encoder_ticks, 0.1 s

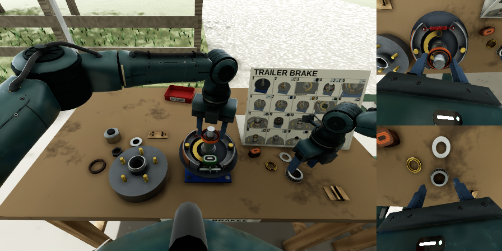R joints 93 70 -115 104 86 -69 20, 414 -370 861, 0 0 -100, 26 -97 0, 68. L joints 95 1 -97 75 97 -84 58, 463 -68 967, 0 0 -100, -27 -96 0, 56. Torso joints 406. Base. Head 0 44. Camera 111 0 1337, 72 0 -70, 0 -100 0
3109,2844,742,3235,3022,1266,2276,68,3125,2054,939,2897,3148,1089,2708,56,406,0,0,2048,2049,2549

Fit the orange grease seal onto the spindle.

3080,2834,735,3215,3010,1299,2272,68,3103,2050,911,2892,3135,1123,2706,48,403,0,0,2048,2049,2549
